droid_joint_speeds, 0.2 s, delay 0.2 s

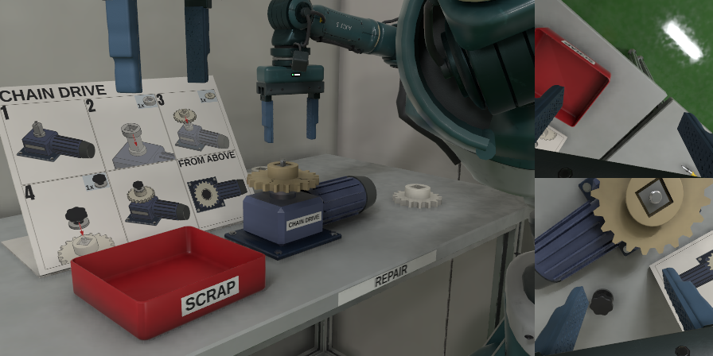R joints 83 60 -74 120 -88 101 -73, 387 -244 1019, 0 -1 -100, 73 68 -1, 72. L joints -23 131 46 118 130 -85 51, 348 230 1153, 0 0 -100, 0 100 0, 110. Torso joints 408. Base. Camera 75 676 1183, 35 -90 -25, -93 -36 -1

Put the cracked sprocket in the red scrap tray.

[-0.02, -0.39, -0.07, 0.05, -0.08, -0.03, 1.10, 0.34, 0.00, 0.00, 0.00, 0.00, 0.00, 0.00, 0.00, 0.00, 0.000, 0.000, 0.000, 0.00]
